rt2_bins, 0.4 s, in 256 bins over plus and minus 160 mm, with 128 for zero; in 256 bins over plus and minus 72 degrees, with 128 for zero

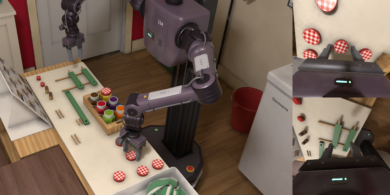R 395 -328 139, -1 17 -98, -94 -34 -5, 55. L 422 304 35, 0 0 -100, 27 -96 0, 65. Base. Camera 1030 1237 1280, -44 -63 -64, -85 53 7

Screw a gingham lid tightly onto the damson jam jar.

0 128 128 128 128 128 128 127 128 128 123 128 128 128 198 128 128 128
